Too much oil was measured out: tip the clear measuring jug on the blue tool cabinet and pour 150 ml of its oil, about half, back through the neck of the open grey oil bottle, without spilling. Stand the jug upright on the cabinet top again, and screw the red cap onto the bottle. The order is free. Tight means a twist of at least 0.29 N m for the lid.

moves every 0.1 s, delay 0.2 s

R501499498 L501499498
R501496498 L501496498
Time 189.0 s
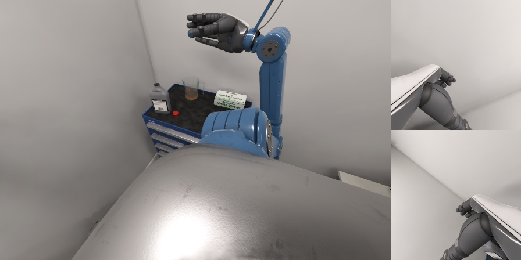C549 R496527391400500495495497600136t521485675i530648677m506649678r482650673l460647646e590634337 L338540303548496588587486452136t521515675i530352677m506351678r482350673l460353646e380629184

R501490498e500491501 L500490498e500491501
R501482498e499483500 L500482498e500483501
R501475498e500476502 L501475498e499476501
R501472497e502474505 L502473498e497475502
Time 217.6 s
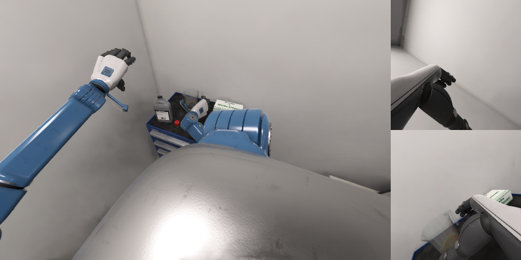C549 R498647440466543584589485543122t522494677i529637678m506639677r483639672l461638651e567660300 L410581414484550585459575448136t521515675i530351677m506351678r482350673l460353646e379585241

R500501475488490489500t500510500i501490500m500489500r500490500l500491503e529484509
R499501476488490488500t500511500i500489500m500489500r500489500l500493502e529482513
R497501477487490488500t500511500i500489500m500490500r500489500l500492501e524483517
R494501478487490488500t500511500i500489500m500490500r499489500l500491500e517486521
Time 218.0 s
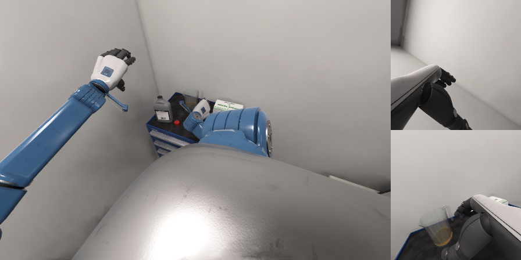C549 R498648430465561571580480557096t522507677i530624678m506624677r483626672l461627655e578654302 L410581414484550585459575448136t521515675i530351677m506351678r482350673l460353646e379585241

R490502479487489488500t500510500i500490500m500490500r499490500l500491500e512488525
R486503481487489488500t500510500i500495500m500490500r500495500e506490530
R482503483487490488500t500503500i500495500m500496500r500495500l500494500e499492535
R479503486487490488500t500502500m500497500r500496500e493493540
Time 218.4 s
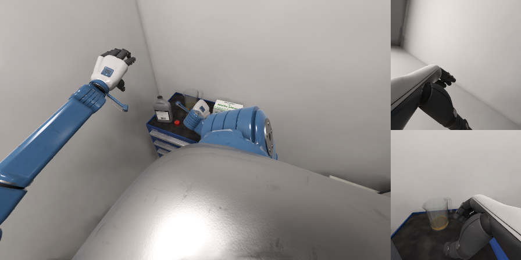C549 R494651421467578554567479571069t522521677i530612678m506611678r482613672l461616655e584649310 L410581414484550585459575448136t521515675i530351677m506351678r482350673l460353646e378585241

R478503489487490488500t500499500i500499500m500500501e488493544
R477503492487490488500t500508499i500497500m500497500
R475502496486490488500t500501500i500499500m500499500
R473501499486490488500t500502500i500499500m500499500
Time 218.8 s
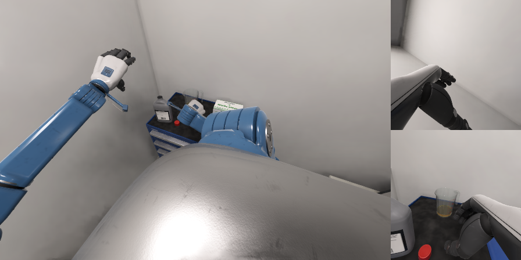C549 R485653415476590535553482583064t522523677i530609678m506609678r482610672l461612655e580646325 L410581414484550585459575448136t521515675i530351677m506351678r482350673l460353646e379585241

R472501501487490488500t500499500e470490550
R472502502488490489500e470488547
R473501503488490489500
R477500502489492491500
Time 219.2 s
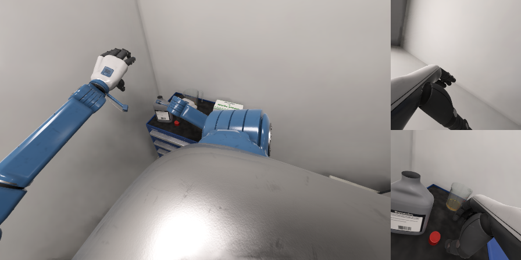C549 R474656414489598515539490592061t522525676i530608678m506608678r482609672l461612655e569643344 L410581414484550585459575448136t521515675i530351677m506351678r482350673l460353646e379585240

R482499501491493493500
R488500500494495495500
R493499499497497497500
R497498499
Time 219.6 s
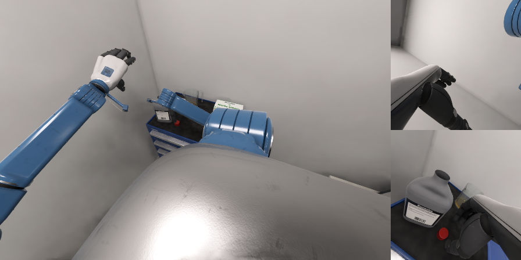C550 R467657415500600502529499596061t522525676i530608678m506608678r482609672l461612655e559640356 L411581414484550585459575448136t521515675i530351677m506351678r482350673l460353646e379585240

hold
hold
hold
hold
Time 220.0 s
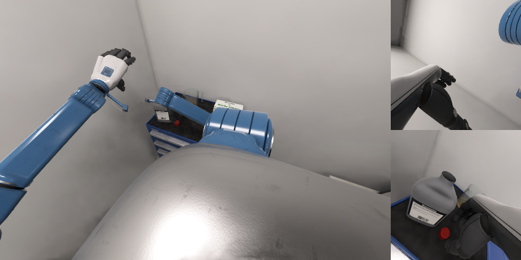C549 R466657415501600501528499596061t522525676i530608678m506608678r482609672l461612655e558640357 L410581414484550585459575448136t521515675i530351677m506351678r482350673l460353646e379585240

hold
R501500498
hold
R500499499
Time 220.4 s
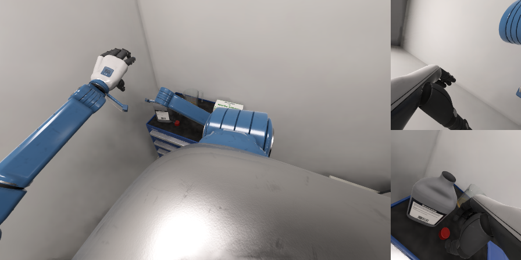C550 R466657415500600501528499596061t522525676i530608678m506608678r482609672l461612655e558640356 L410581414484550585459575448136t521515675i530351677m506351678r482350673l460353646e379585240

R500498499
hold
Rt500501500i500499500m500498500r500499500l500497500
R501501499t500503500m500499500r500497500
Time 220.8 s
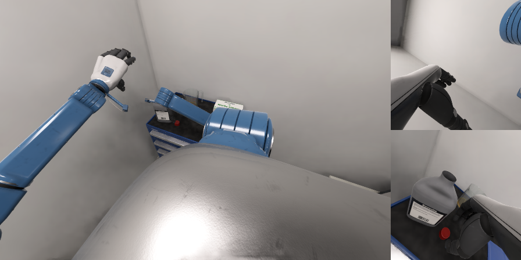C550 R466657415500600501528499596061t522525676i530608678m506608678r482609672l461612655e558640356 L411581414484550585459575448136t521515675i530351677m506351678r482350673l460353646e379585240

R500503499499500500500t500512498i500494499m500497499r500497500
R500507500t500502500i500498500m500499500
R499511501t500505500i500497500m500497500
R499514501t500495501i500501500m500500501e502501498
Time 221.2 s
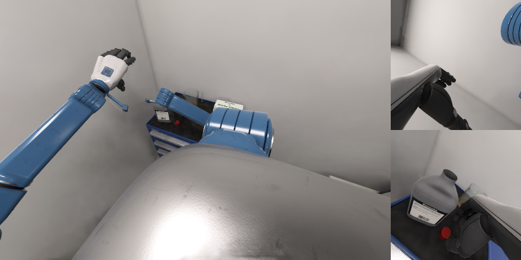C549 R466659415500600500528500596050t522533675i530604677m506605677r482607672l461609655e558641356 L411581414484550585459575448136t521515675i530351677m506351678r482350673l460353646e379585240

R499515501i500501500
R500515501m500501500
R500515500500499501500
R501513499
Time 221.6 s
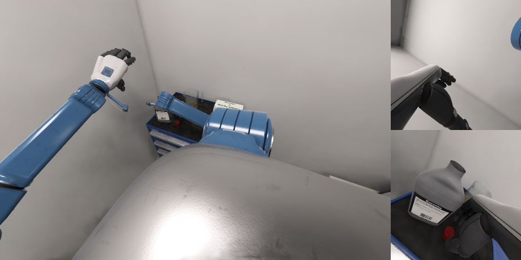C550 R465666416501600499528500596055t522528676i530605678m506605678r482606672l461609655e559641354 L411581414484550585459575448136t521515675i530351677m506351678r482350673l460353646e379585240

R501511498
R501508498
R500505499
R500503499
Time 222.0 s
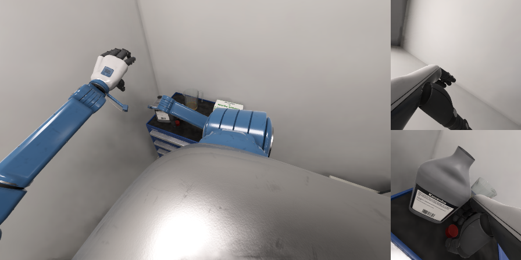C550 R465671416500600499527501596056t522528676i530605678m506605678r482606672l461609655e560643352 L411581414484550585459575448136t521515675i530351677m506351678r482350673l460353646e379585240

hold
R501500498
hold
hold
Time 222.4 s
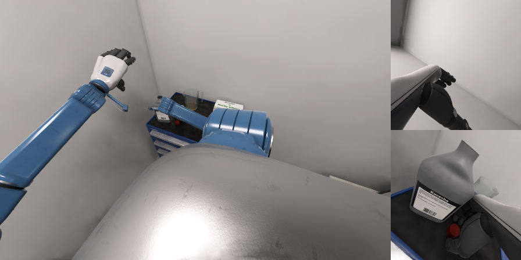C550 R465673416500600499527501596056t522528676i530605678m506605678r482606672l461609655e560643351 L410581414484550585459575448136t521515675i530351677m506351678r482350673l460353646e379585240

hold
Rt500503500i500498500m500496500r500497500l500496500
Rt500507500i500494500m500493500r500493500l500492500
Rt500510500i500491500m500490500r500491500l500490500
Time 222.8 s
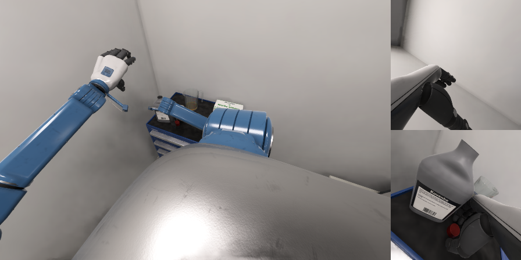C549 R465673416500600499527501596055t522528676i530605678m506604678r482606672l461608655e560643351 L411581414484550585459575448136t521515675i530351677m506351678r482350673l460353646e379585240

Rt500511500i500490500m500490500r500490500l500489500
Rt500510500i500489500m500489500r500489500l500489500
Rt500508500i500491500m500495500r500495500l500495500
Rt500505498i500499499m500499499r500496500l500498500
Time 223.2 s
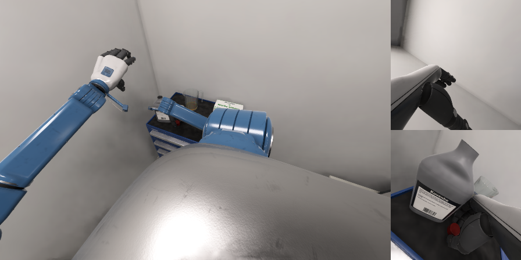C550 R465673416500600499527501596033t522539677i530594678m506592679r482593673l461594655e560643351 L411581414484550585459575448136t521515675i530351677m506351678r482350673l460353646e379585240

Rt502520494i499493497m500496497
Rt503533488i499485495m500492496
Rt503534487i499481494m500489495
Rt503534488i499479494m501487496r500499500l500499500
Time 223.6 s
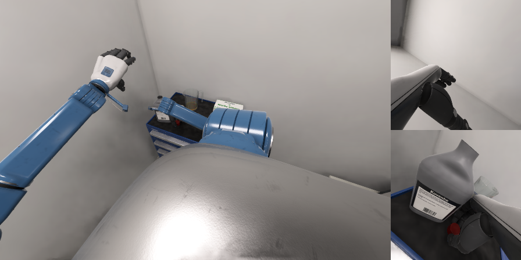C550 R465673416500600499527501596030t522542676i530594678m505593678r482589673l461592655e560643351 L410581414484550585459575448136t521515675i530351677m506351678r482350673l460353646e379585240

Rr500498500l500498500
hold
Rm501487495
hold
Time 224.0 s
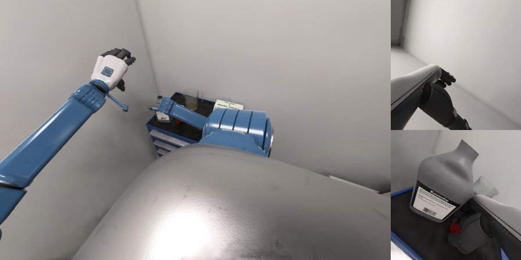C549 R465673416500600499527501596029t522543676i530594678m506593679r482588672l461590655e560643351 L411581414484550585459575448136t521515675i530351677m506351678r482350673l460353646e379585240

hold
R501496499
R501491499
R502484498500498500500
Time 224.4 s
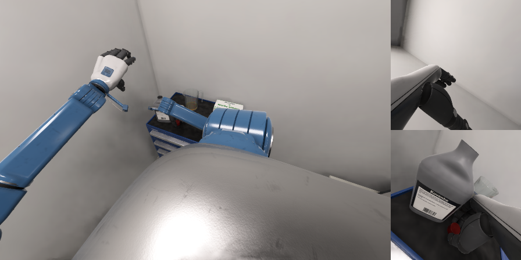C550 R465672416500600499527501596029t522543676i530594678m506593678r482587672l461590655e560643351 L411581414484550585459575448136t521515675i530351677m506351678r482350673l460353646e379585240

R503477498500496500500e503491511
R505467498500493500500e507486514
R506458498500490500500e508483516
R506451498500486500500 L502500497501500501500
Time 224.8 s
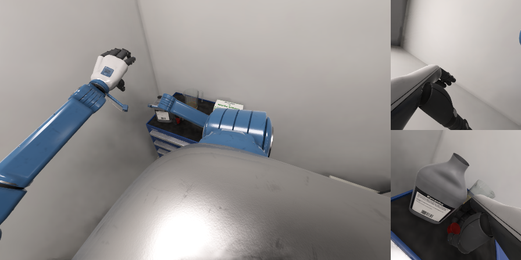C550 R466663416500600500522500598029t522543676i530594678m506593678r482587672l461590655e562640354 L411581414484550585459575448136t521515675i530351677m506351678r482350673l460353646e379585240

R507448498500483500500 L502503496501501503500
R506447498500482500500 L503507494501502505500
R504449499499481500500e508479517 L504510493501503507500
R501454500499481500500 L505515491501504509500
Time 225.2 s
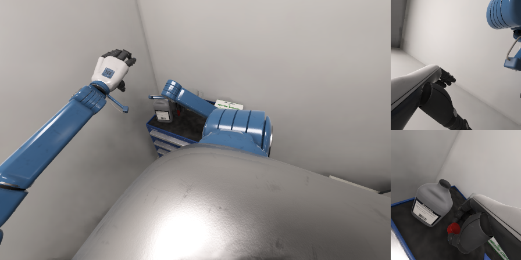C550 R468643416500600500499500600029t522543676i530594678m506593678r482587672l461590655e567632360 L411582413483548586456574450136t521515675i530351677m506351678r482350673l460353646e378586239

R499458501500481500500 L506517490502506510500
R497463501500481500500 L507518490502506511500
R495466501500481500500 L508519490501506512500
R494471502499481501500 L507518490501506512500
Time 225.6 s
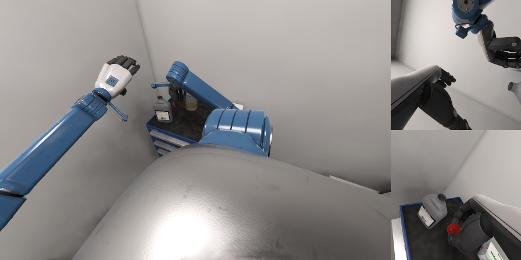C550 R468626416501600500471500596029t522543676i530594678m506593678r482587672l461590655e569625366 L413589410483544588442568455136t521515675i530351677m506351678r482350673l460353646e377588236

R493474503499481501500 L506519489502506512500
R491479503500481501500 L507519489502507511500
R489484503500481501500 L507519490501507511500
R488488504500481501500e498489509 L507518491501506512500
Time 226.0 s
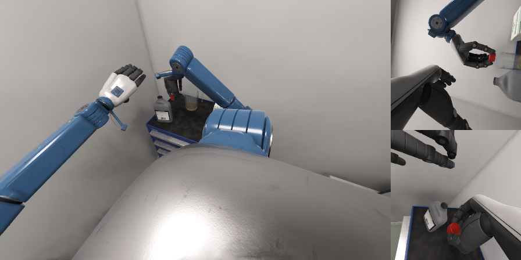C550 R465616418501600500445500584029t522543676i530594678m506593678r482587672l461590655e568620371 L416597406483538591427557463136t521515675i530351677m506351678r482350673l460353646e375590233

R488490504500482501500 L509518491501506512500
R488491504500482501500 L512517492501506512500
R488494504500481501500 L513515494501506511500
R488496504500481501500 L514515496501506511500
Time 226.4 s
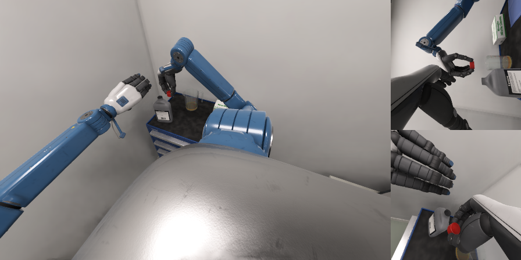C550 R459612420501600500425501566029t522543676i530594678m506593678r482587672l461590655e568615375 L420605403485532593415544471136t521515675i530351677m506351678r482350673l460353646e374590232

R488498504499481501500 L515515496502506512500
R488499504499481501500 L516515496502506512500
R488499504500481501500 L517515496501506512500
R487500504500481502500t503532489i499478493m500486495 L516514497501506512500
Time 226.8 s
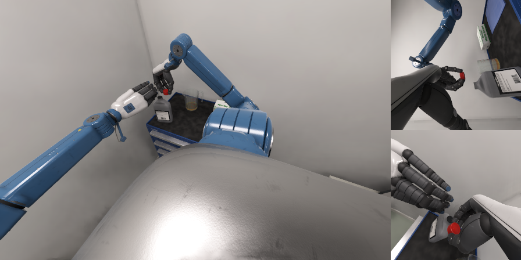C550 R454611422502600500409501542029t522543676i530594678m506593678r482587672l461590655e565611379 L426612402488527596406529480136t521515675i530351677m506351678r482350673l460353646e375589233

R487500504500481502500 L517514496501506511500
R488500504500481501500 L517515496501506511500
R488500504500481501500 L516513496501506511500
R489500504499482501500 L513511497501506510500
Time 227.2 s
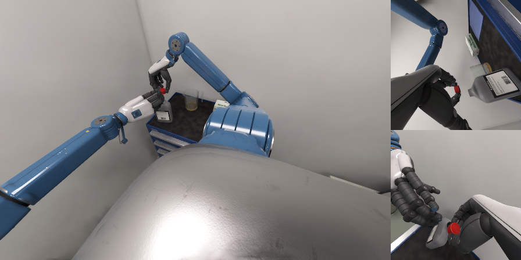C550 R448611424501600500401501514029t522543676i530594678m505592678r482587672l461590655e562606383 L433618401492523597402513489136t521515675i530351677m506351678r482350673l460353646e376588235

R490502503499483501500 L510509497501505508500
R493502502500486500500 L508506497500503505500
R495503500500489500500 L506503497500501503500
R497501499500493501500
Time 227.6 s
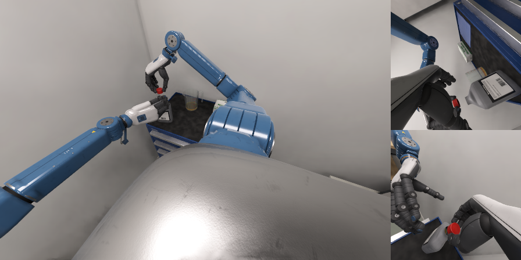C550 R444612426501600500401501489029t522543676i530594678m505592678r482587672l461590655e559600387 L437623401496520598400501495136t521515675i530351677m506351678r482350673l460353646e377586237

R499502498500496501500 L502499498
R501500499
hold
hold
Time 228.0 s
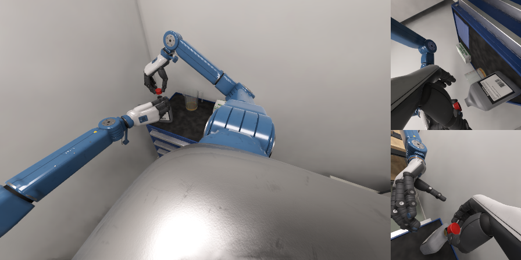C550 R443613427500600500402500481029t522543676i530594678m505592678r482587672l461590655e557599388 L438623401495520598400500495136t521515675i530351677m506351678r482350673l460353646e377585238

hold
L500499498
Re498498503 L500502498e504506504
R501497498e498499504 L501505499e504509504
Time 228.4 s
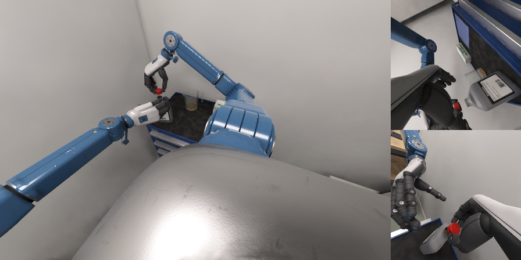C550 R443613427500600500402500482029t522543676i530594678m505592678r482587672l461590655e557599388 L438623401495521598400500495136t521515675i530351677m506351678r482350673l460353646e377585238

Re497501505 L501509499e504513504
Re496503506 L501511499e503515504
Re496504507 L500514498e503517503
Re496505507 L500516498e503519504
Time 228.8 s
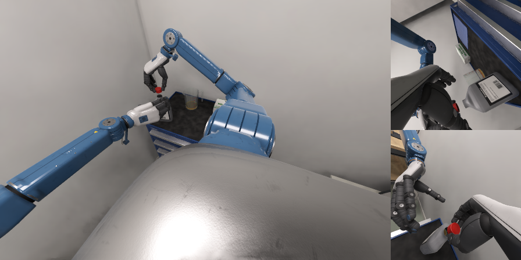C550 R443609427500600500402500482029t522543676i530594678m505592678r482587672l461590655e557597390 L438624401495521598400500495136t521515675i530351677m506351678r482350673l460353646e377586238

Re496505507 L500517498e503521504
Re496505507 L501519498e503523504
Re496504507 L501520498e503523504
Re497504507 L501520498e504523504
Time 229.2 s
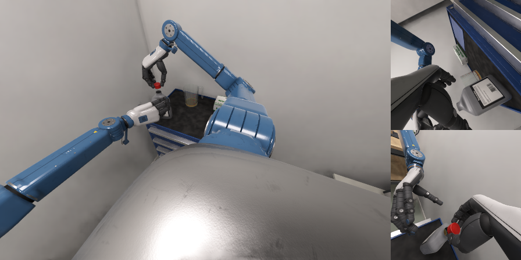C550 R443601427500600500402500482029t522543676i530594678m505592678r482587672l461590655e557591392 L438623401495521598400500495136t521515675i530351677m506351678r482350673l460353646e377586238

Re497504507 L501519498e504523504
Re497504506 L501518498e503522504
Re498503506 L501517498e503520504
Re498501505 L500514499e503517504
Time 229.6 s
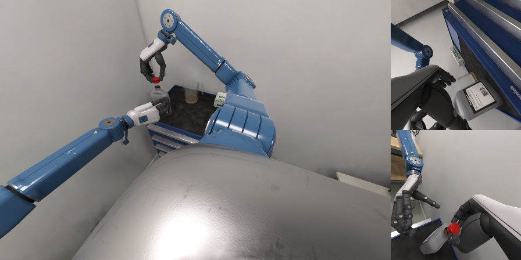C550 R443592427500600500402500482029t522543676i530594678m505592678r482587672l461590655e556586394 L438624401495520598400500495136t521515675i530351677m506351678r482350673l460353646e377586238

Re499501504 L500511499e503515504
R501499498 L501508498e503512504
L501506498
Rt503532489m502486494
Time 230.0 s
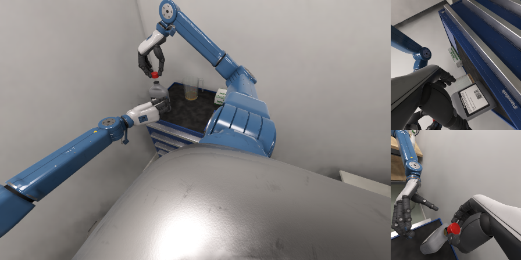C550 R443586427500600500402500482029t522543676i530594678m505592678r482587672l461590655e556580396 L438623401496520598400500495136t521515675i530351677m506351678r482350673l460353646e377586238

hold
hold
hold
L501499502500501500500
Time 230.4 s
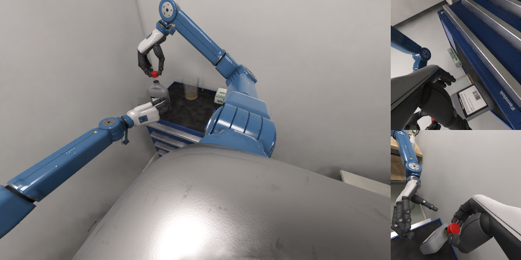C550 R443586427500600500402500482029t522543676i530594678m506593678r482587672l461590655e556580396 L438624401495520598400500495136t521515675i530351677m506351678r482350673l460353646e377586238

L502499508500502500500
L503499516500502500500
L504500522500503500500
L505500527500503500500
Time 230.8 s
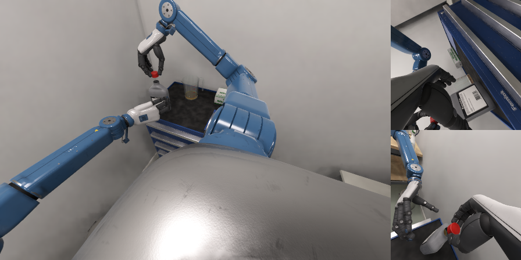C550 R443586427500600500402500482029t522543676i530594678m506593678r482587672l461590655e556580396 L438624405498521598400500498136t521515675i530351677m506351678r482350673l460353646e380586241

L504500530500502501500
L504499529500501501500
L504499526
L504499520500500500500
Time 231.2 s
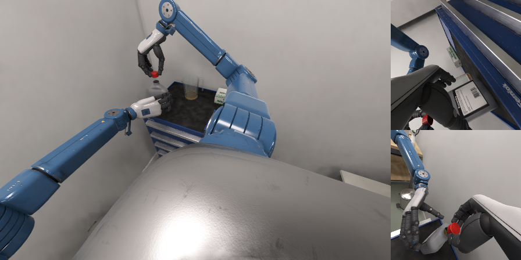C550 R443586427500600500402500482029t522543676i530594678m506593678r482587672l461590655e556580395 L440625417502521598400500502136t521515675i530351677m506351678r482350673l460353646e390587252

L503499515
L502499509
L501499505
hold
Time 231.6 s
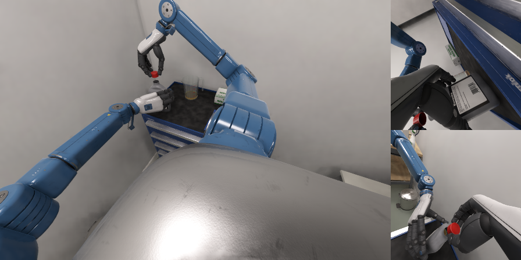C550 R443586427500600500402500482029t522543676i530594678m506593678r482587672l461590655e556580395 L441625425503521598400500503136t521515675i530351677m506351678r482350673l460353646e398587259

hold
hold
hold
hold
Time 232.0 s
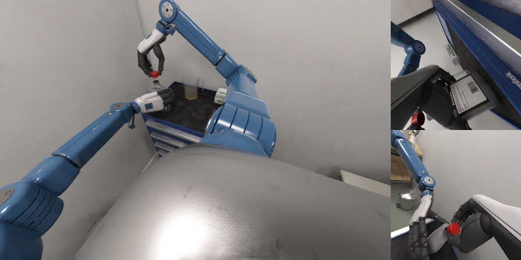C550 R443586427500600500402500482029t522543676i530594678m506593678r482587672l461590655e556580395 L441625425502521598400500502136t521515675i530351677m506351678r482350673l460353646e399587260

hold
hold
Lt500497501i500503501m500503500r500504500l500502501
Lt500494501i500507501m500507500r500507500l500505503
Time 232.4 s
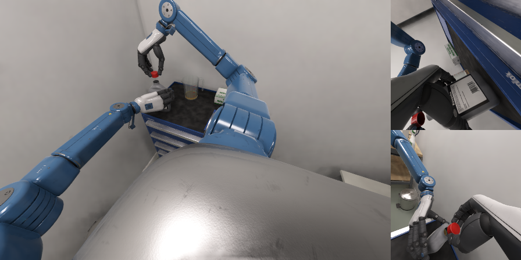C550 R443586427500600500402500482029t522543676i530594678m506593678r482587672l461590655e556580395 L441625425502521598400500502136t521515675i530351677m506351678r482350673l460353646e399587260

Lt500491501i500509501m500510500r500509500l500507504
Lt500490500i500509500m500511500r500510500l500506503
Lt500490500i500509500m500510500r500510500l501507503
Lt500490500i500510500m500510500r500511500l500506503
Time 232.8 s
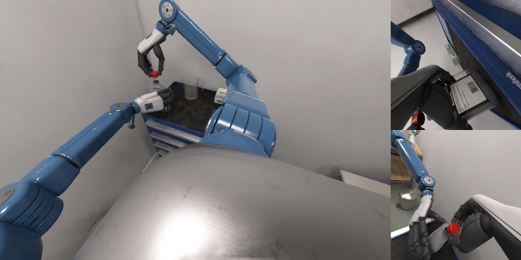C550 R443586427500600500402500482029t522543676i530594678m506593678r482587672l461590655e556580395 L441625425502521598400500502122t522505677i530362678m506362678r482361673l460361650e399587260

Lt500494500i500510500m500510500r500510500l500505502
Lt500491501i500501500m500501500r500501500l499501500
Rt504532489m500486494 Lt500474501i500507501m500502500r500502500
Lt501458500i500514502m500506500r500504500l500499500
